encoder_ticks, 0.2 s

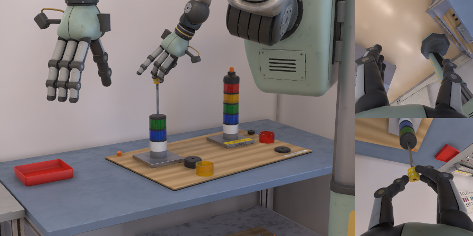R joints 118 68 -116 127 -64 -18 62, 547 -306 294, 53 4 -85, 9 99 10, 21, tips 0 -19 144, 23 11 144, 0 20 146, -23 78 145. L joints 14 130 -6 127 -72 37 -144, 338 446 406, 0 0 -100, 0 -100 0, 126, tips 0 76 145, 23 -74 147, 0 -74 147, -23 -74 147. Torso joints 796. Base. Camera -246 1357 608, 39 -89 -24, -92 -40 0
3386,2819,725,3489,1324,1846,2753,21,0,-19,144,23,11,144,0,20,146,-23,78,145,2206,3525,1984,3496,1226,2464,412,126,0,76,145,23,-74,147,0,-74,147,-23,-74,147,796,0,0,2048

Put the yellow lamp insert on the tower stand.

3378,2820,723,3488,1332,1839,2748,6,0,-13,142,23,11,144,0,10,143,-23,78,145,2206,3525,1984,3496,1226,2464,412,126,0,76,145,23,-74,147,0,-74,147,-23,-74,147,796,0,0,2048
